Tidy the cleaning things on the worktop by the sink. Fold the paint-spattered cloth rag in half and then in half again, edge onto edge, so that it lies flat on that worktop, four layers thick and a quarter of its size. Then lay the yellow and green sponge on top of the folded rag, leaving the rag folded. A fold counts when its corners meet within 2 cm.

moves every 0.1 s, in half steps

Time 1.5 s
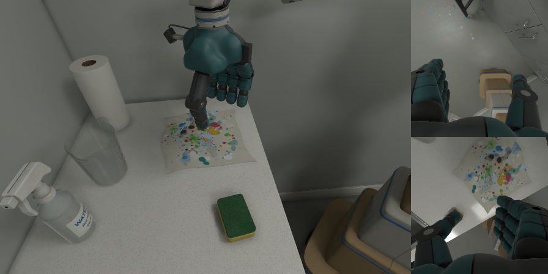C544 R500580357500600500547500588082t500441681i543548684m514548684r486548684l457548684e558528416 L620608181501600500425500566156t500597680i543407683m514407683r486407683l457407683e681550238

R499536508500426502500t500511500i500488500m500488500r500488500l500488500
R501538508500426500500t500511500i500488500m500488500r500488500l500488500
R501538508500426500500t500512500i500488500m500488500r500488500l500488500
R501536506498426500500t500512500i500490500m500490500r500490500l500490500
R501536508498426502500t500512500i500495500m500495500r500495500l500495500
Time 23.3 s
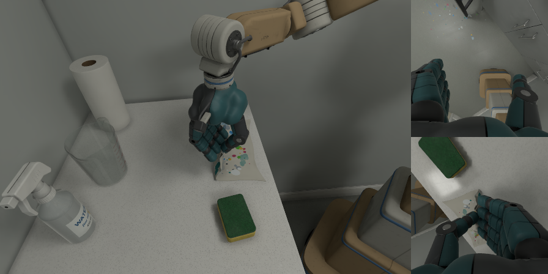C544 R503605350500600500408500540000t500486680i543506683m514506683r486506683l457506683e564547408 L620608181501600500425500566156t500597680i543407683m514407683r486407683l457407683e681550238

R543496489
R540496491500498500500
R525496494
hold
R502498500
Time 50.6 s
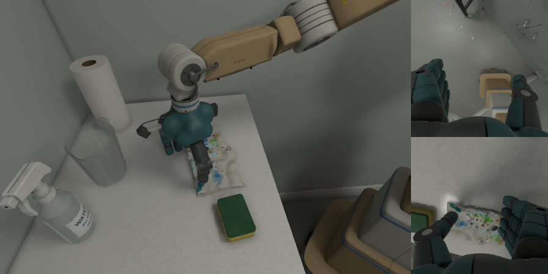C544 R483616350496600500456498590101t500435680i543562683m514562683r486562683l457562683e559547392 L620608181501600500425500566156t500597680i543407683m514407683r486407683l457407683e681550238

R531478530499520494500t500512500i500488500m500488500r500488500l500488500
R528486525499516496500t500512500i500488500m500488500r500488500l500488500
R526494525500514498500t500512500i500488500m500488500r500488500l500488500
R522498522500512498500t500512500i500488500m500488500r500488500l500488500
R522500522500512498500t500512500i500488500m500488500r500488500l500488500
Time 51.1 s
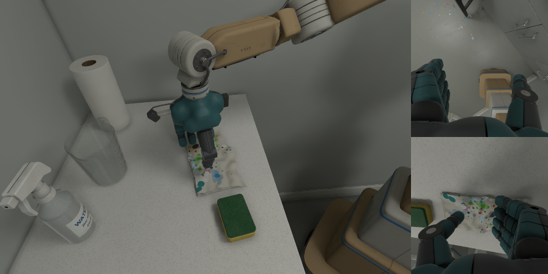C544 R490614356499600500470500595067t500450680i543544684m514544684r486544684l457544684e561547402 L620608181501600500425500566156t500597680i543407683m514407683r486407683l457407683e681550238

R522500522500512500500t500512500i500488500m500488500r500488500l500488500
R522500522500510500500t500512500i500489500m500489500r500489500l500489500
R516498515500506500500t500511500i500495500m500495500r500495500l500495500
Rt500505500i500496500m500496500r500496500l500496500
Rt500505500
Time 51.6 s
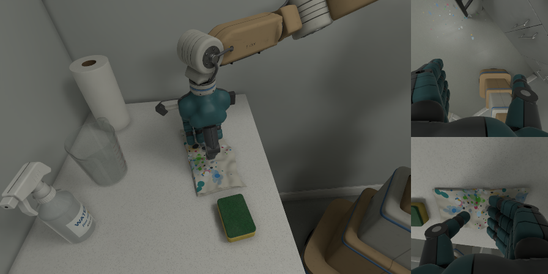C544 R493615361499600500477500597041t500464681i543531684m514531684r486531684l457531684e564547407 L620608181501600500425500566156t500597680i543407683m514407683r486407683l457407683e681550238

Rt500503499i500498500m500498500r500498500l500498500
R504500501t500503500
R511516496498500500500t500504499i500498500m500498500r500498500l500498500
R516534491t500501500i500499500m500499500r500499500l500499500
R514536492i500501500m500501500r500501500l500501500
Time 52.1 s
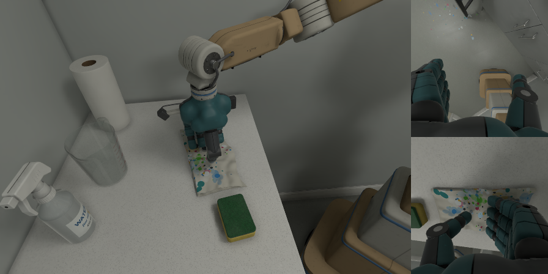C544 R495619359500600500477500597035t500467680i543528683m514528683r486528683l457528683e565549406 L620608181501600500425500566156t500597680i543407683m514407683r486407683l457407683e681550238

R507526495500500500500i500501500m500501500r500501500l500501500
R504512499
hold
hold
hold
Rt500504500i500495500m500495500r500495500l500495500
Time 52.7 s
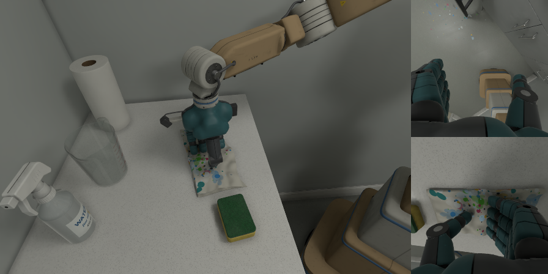C544 R495623359500600500476500597036t500468680i543529683m514529683r486529683l457529683e565551405 L620608181501600500425500566156t500597680i543407683m514407683r486407683l457407683e680550238

hold
Rt500504500i500495500m500495500r500495500l500495500
Rt500504500i500495500m500495500r500495500l500495500
Rt500504500i500495500m500495500r500495500l500495500
Rt500504500i500495500m500495500r500495500l500495500
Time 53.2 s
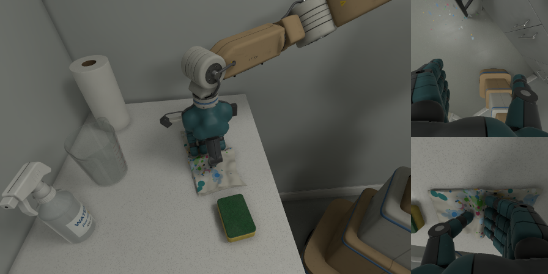C544 R495623359500600500476500597025t500472680i543522683m514522683r486522683l457522683e565551405 L620608181501600500425500566156t500597680i543407683m514407683r486407683l457407683e680550238

Rt500504500i500495500m500495500r500495500l500495500
Rt500504500i500495500m500495500r500495500l500495500
Ri500496500m500496500r500496500l500496500
Rt500504500i500496500m500496500r500496500l500496500
Ri500496500m500496500r500496500l500496500
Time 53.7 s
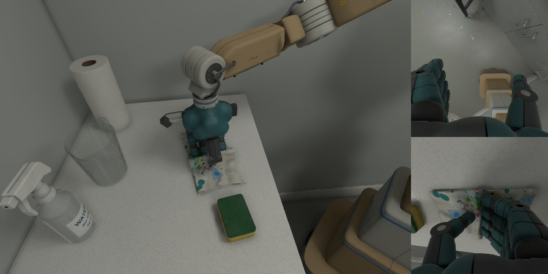C544 R495623359500600500476500597014t500476680i543516683m514516683r486516683l457516683e565551405 L620608181501600500425500566156t500597680i543407683m514407683r486407683l457407683e680550238

Rt500503500i500496500m500496500r500496500l500496500
Rt500503500i500496500m500496500r500496500l500496500
Rt500503500i500496500m500496500r500496500l500496500
Ri500496500m500496500r500496500l500496500
Rt500503500i500496500m500496500r500496500l500496500
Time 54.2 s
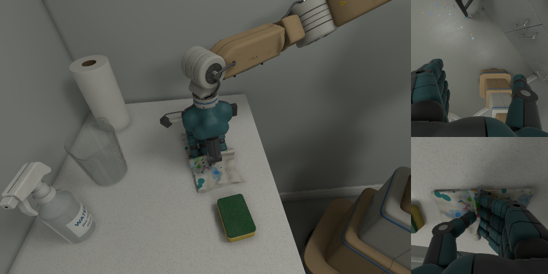C544 R495623359500600500476500597004t500480680i543510683m514510683r486510683l457510683e565551405 L620608181501600500425500566156t500597680i543407683m514407683r486407683l457407683e680550238

Rt500503501i500496501m500496501r500496501l500496501
Rt500503501i500496501m500496501r500496501l500496501
Rt500503500i500496500m500496500r500496500l500496500
Rt500502499i500498499m500498499r500498499l500498499
Rt500508497i500496498m500496498r500496498l500496498
Rt500512495i500495497m500495497r500495497l500495497
Rt500514495i500494498m500494498r500494498l500494498
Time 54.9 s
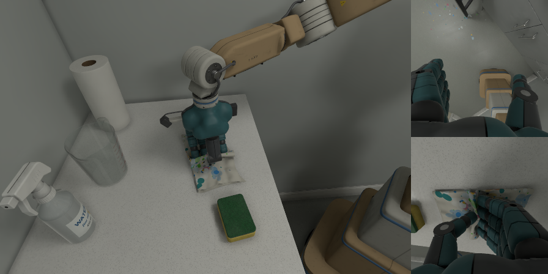C544 R495623359500600499476501597000t500482680i543505683m514505683r486505683l457505683e565551405 L620608181501600500425500566156t500597680i543407683m514407683r486407683l457407683e680550238

hold
Rl500495498
Ri500495498m500495498
hold
R504490501498500500500
R504470501492500497500
R504452499489500496500
R505442497486500497500
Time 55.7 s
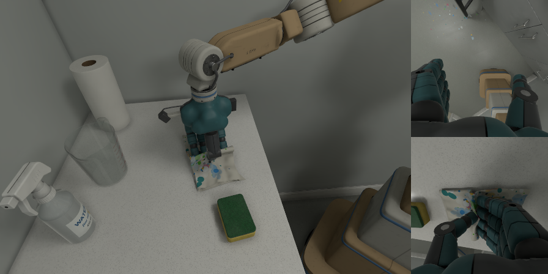C544 R495618358502600495477505597000t500483680i543505683m514505684r486505684l457505683e564548408 L620608181501600500425500566156t500597680i543407683m514407683r486407683l457407683e680550238

R507440495486500497500
R505438493486500497500
R506438491489500496500
R504436491489500496500
R504436489486500497500
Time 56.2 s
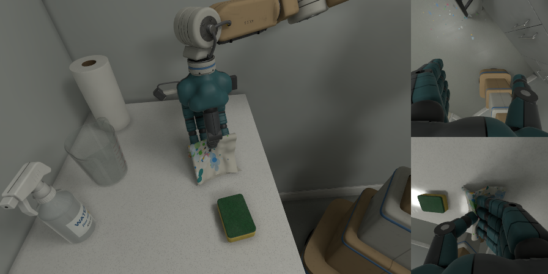C544 R496603356504599484477517596000t500483680i543505683m514505684r486505684l457505683e562539415 L620608181501600500425500566156t500597680i543407683m514407683r486407683l457407683e681550238

R506436489486500497500
R507450493489500496500
R506474499
R504492501498500500500
hold
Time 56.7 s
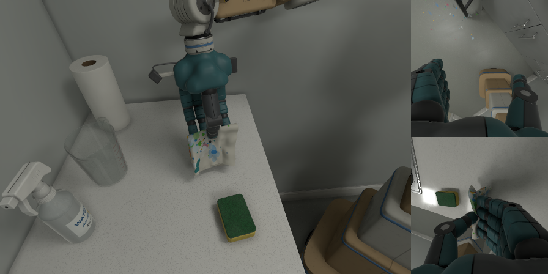C544 R496593354506597476477525594000t500483680i543505683m514505684r486505684l457505683e561532418 L620608181501600500425500566156t500597680i543407683m514407683r486407683l457407683e681550238

hold
hold
hold
hold
hold
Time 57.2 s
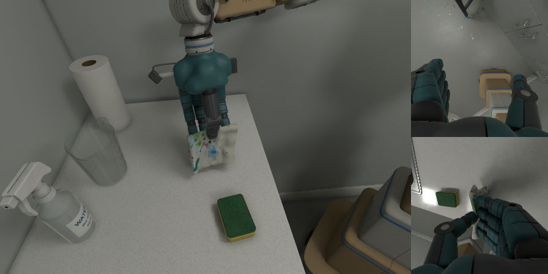C544 R496593354506597476477525594000t500483680i543505683m514505683r486505684l457505683e561532418 L620608181501600500425500566156t500597680i543407683m514407683r486407683l457407683e681550238

hold
hold
hold
hold
hold
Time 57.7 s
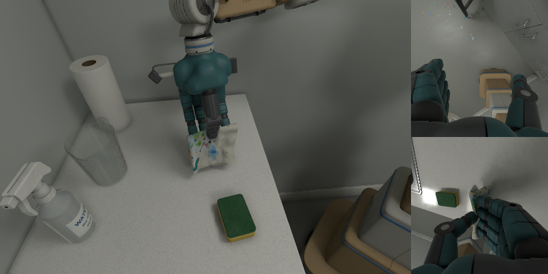C544 R496593354506597476477525594000t500483680i543505683m514505683r486505684l457505683e561532418 L620608181501600500425500566156t500597680i543407683m514407683r486407683l457407683e681550238

hold
hold
hold
hold
hold
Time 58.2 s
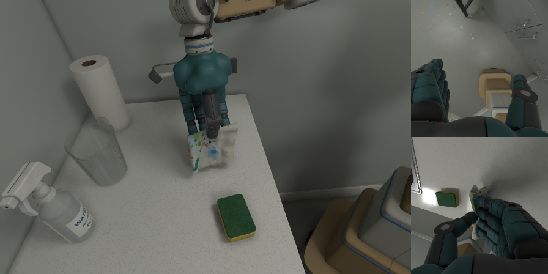C544 R496593354506597476477525594000t500483680i543505683m514505683r486505684l457505683e561532418 L620608181501600500425500566156t500597680i543407683m514407683r486407683l457407683e681550238

hold
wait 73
R505476497484500497500
R505460493473500493500
R504466499478500496500
hold
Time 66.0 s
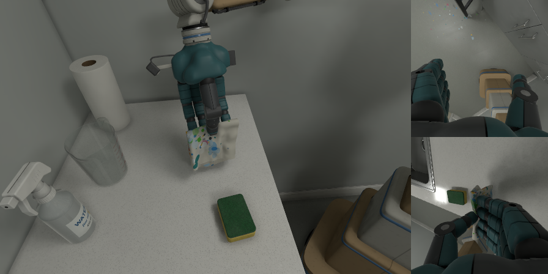C544 R496588353509593464478537590000t500483680i543505683m514505683r486505684l457505683e561528422 L620608181501600500425500566156t500597680i543407683m514407683r486407683l457407683e681550238

hold
hold
hold
hold
hold
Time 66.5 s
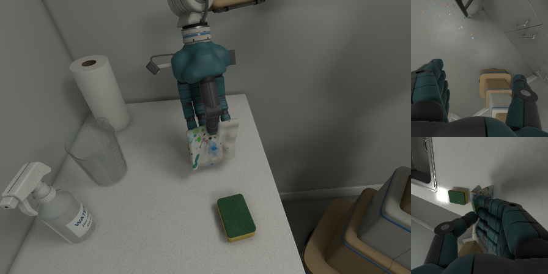C544 R496588352509593463478538590000t500483680i543505683m514505683r486505684l457505683e561528423 L620608181501600500425500566156t500597680i543407683m514407683r486407683l457407683e681550238

hold
hold
hold
hold
R498504524
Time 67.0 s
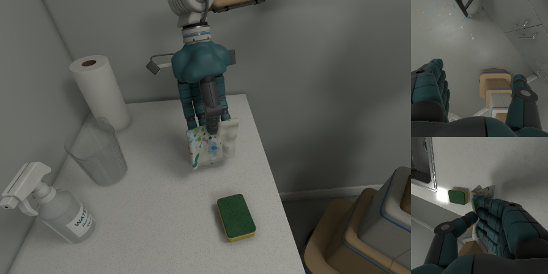C544 R496588353509593463478538590000t500483680i543505683m514505683r486505684l457505683e561528423 L620608181501600500425500566156t500597680i543407683m514407683r486407683l457407683e681550238

R493514550
R491522559
R492524557502500500500 L504496503
R493528550504500501500
R494534546506502503500
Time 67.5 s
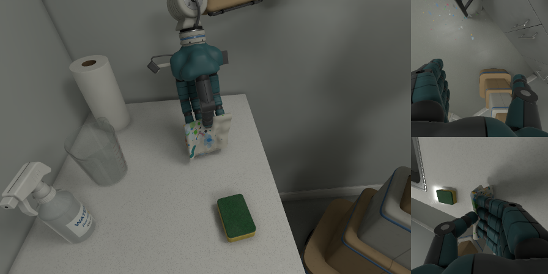C544 R493595366509593464478537590000t500483680i543505683m514505683r486505684l457505683e563527426 L620608181500600500425500566156t500597680i543407683m514407683r486407683l457407683e680550238

R494536544508502503500
R494536546508500503500
R494534544509500504500
R495534540510500502500
R496532534510500502500
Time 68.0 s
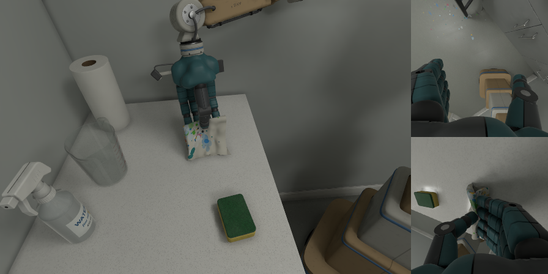C544 R490606378508595471477530593000t500483680i543505683m514505684r486505684l457505683e564531425 L620608181500600500425500566156t500597680i543407683m514407683r486407683l457407683e680550238

R496532532509500504500
R496532532511500504500
R496532534511500504500
R496532532511500504500
R499530530511500504500
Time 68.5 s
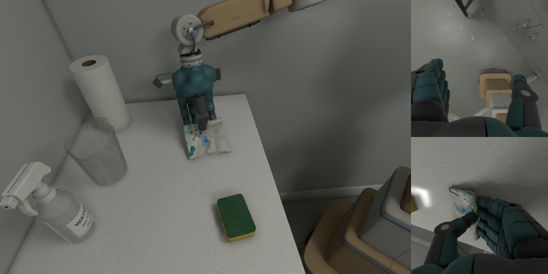C544 R488616386506598480477521595000t500483680i543505683m514505684r486505684l457505683e564536422 L620608181500600500425500566156t500597680i543407683m514407683r486407683l457407683e680550238

R501516518
hold
hold
hold
L504496501500468500500
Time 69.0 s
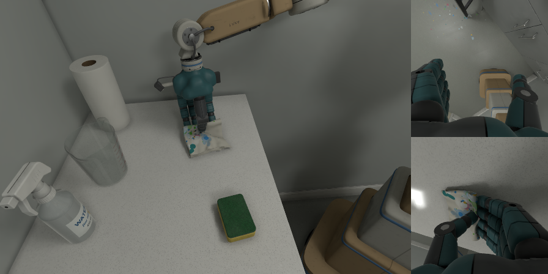C544 R488619389505598483476518596000t500483680i543505683m514505684r486505684l457505683e565537421 L620608181501600500425500566156t500597680i543407683m514407683r486407683l457407683e681550238

L504496501500440500500
L504496503500454500500
hold
L504498501500498502500
L504498501
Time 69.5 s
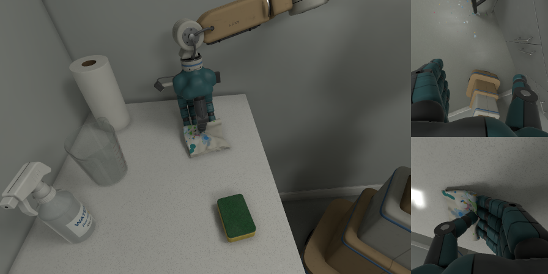C544 R488619389505598483476518596000t500483680i543505683m514505684r486505684l457505683e565537421 L620608181500600500409500541156t500597680i543407683m514407683r486407683l457407683e681550238

hold
hold
hold
L506496503
L508494503
hold
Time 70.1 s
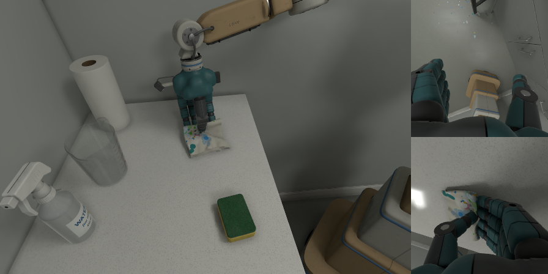C544 R488619389505598483476518596000t500483680i543505683m514505684r486505684l457505683e565537421 L620607181500600500409500541156t500597680i543407683m514407683r486407683l457407683e681551238

hold
L504496501
hold
R505486495
R509460475498496500500
R513434460496492499500
R517424452494490499500
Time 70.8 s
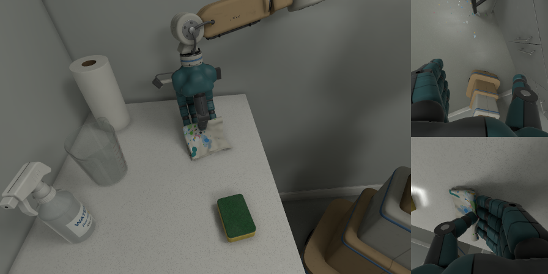C544 R489612384505598482474519595000t500483680i543505683m514505684r486505684l457505683e564534423 L620607181500600500409500541156t500597680i543407683m514407683r486407683l457407683e681551238

R521422451494488499500
R523422449494482499500
R528424448494478497500
R532430449496478497500
R537440452496476497500
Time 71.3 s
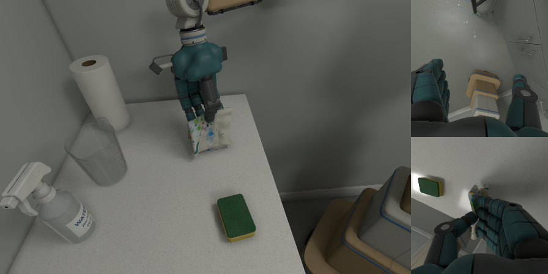C544 R495593370510597479459523588000t500483680i543505683m514505684r486505684l457505683e562526425 L620607181500600500409500541156t500597680i543407683m514407683r486407683l457407683e681551238

R548458460496468497500
R557476468498462498500
R562486473498462500500
R564490473498462500500
R564490473498462500500
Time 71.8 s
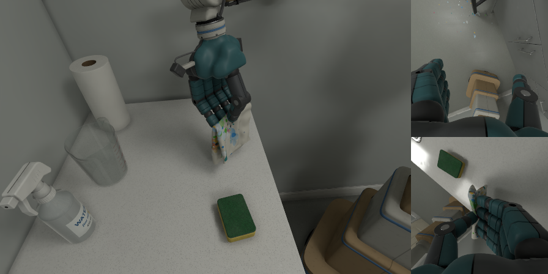C544 R509587360516597483433524570000t500483680i543505683m514505684r486505684l457505683e562525426 L620607181500600500409500541156t500597680i543407683m514407683r486407683l457407683e681551238

R564490473500462498500
R565490475500462498500
R565492477498462498500
R568496484498462498500
R569498488498462500500
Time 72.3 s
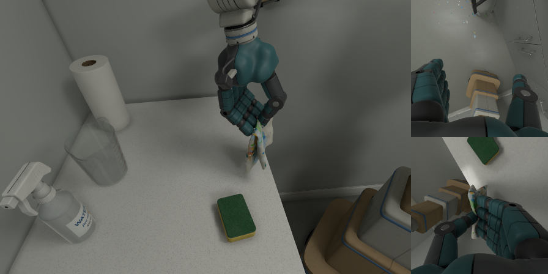C544 R526586353522597489413524542000t500483680i543505683m514505684r486505684l457505683e564528426 L620607181500600500409500541156t500597680i543407683m514407683r486407683l457407683e681551238

R571498491500460500500
R570498492500460498500
R569500492500462498500
R564508493500464498500
R553522497500470498500
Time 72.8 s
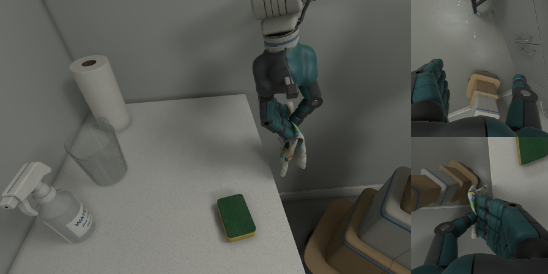C544 R543588351524597498403524508000t500483680i543505684m514505684r486505684l457505683e566534426 L620607181500600500409500541156t500597680i543407683m514407683r486407683l457407683e681551238

R542538502498478498500
R528556505498486498500
R517570507500492500500
R511576506500496500500
R509566506500496500500
